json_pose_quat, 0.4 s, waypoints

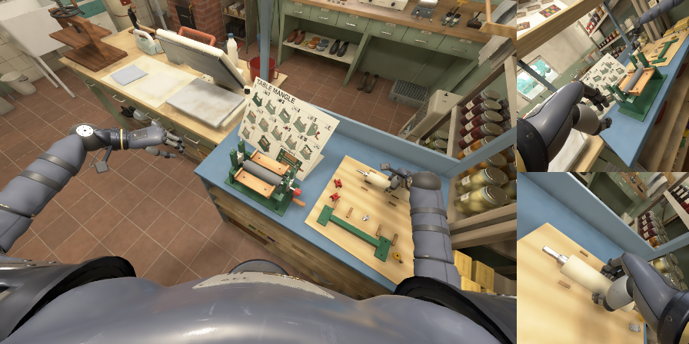R 491 -503 81, 0 0 -100, 83 -55 0, 35, tips 16 22 124, 21 72 126, 3 72 126, -12 72 121, -28 69 109. L 481 301 251, 17 -39 -90, -37 82 -43, 20, tips 15 -30 125, 24 -64 126, 7 -64 126, -10 -40 66, -22 -39 59. Base. Camera 119 3 747, 52 3 -85, 6 -100 0
{"right": {"position": [0.491, -0.503, 0.081], "rotation": [0.000, 0.881, 0.473, -0.001], "gripper": 0.035, "thumb": [0.016, 0.022, 0.124], "index": [0.021, 0.072, 0.126], "middle": [0.003, 0.072, 0.126], "ring": [-0.012, 0.072, 0.121], "little": [-0.028, 0.069, 0.109]}, "left": {"position": [0.481, 0.301, 0.251], "rotation": [0.045, -0.203, 0.954, -0.217], "gripper": 0.020, "thumb": [0.015, -0.030, 0.125], "index": [0.024, -0.064, 0.126], "middle": [0.007, -0.064, 0.126], "ring": [-0.010, -0.040, 0.066], "little": [-0.022, -0.039, 0.059]}, "base": [0.000, 0.000, 0.000]}

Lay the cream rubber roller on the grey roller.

{"right": {"position": [0.491, -0.485, 0.101], "rotation": [0.000, 0.855, 0.518, -0.001], "gripper": 0.021, "thumb": [0.016, 0.057, 0.111], "index": [0.020, 0.051, 0.120], "middle": [0.004, 0.061, 0.122], "ring": [-0.012, 0.068, 0.121], "little": [-0.028, 0.068, 0.109]}, "left": {"rotation": [0.046, -0.203, 0.954, -0.217], "thumb": [0.015, -0.029, 0.125], "middle": [0.007, -0.065, 0.126], "ring": [-0.010, -0.040, 0.065], "little": [-0.021, -0.039, 0.059]}}
